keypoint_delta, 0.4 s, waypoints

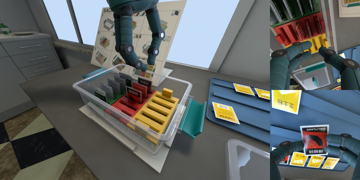R 411 156 138, -8 99 14, -97 -11 21, 38, tips 0 -28 129, 12 27 130, -12 27 130. L 23 72 212, 21 98 -1, 80 -17 58, 13, tips 0 16 146, 12 -14 147, -12 -15 147. Base. Head 15 35. Camera 210, 0 58 81, 100 0 0

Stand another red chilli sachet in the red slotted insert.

R426479518448490556460481502t500501499i500498501m500498500 L501495521557471475560485500i500500500m500500500 B500501500 E500499
